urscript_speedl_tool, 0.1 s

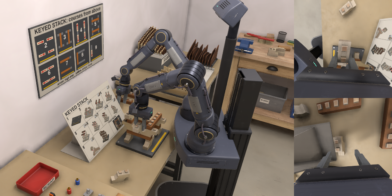R -105 1022 1616, -11 97 -22, 43 24 87, 75. L 18 896 1201, 0 100 0, -91 0 41, 29. Base. Camera 1105, 3 52 86, 100 -6 0

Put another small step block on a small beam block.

speedl(in_tool([0.000, 0.000, 0.000, 0.00, 0.00, 0.00]), a=5) # right
rq_move(81) # right
speedl(in_tool([-0.197, -0.027, -0.044, 0.00, 0.00, 0.00]), a=5) # left
rq_move(255) # left
set_base([0.000, 0.000, 0.00])
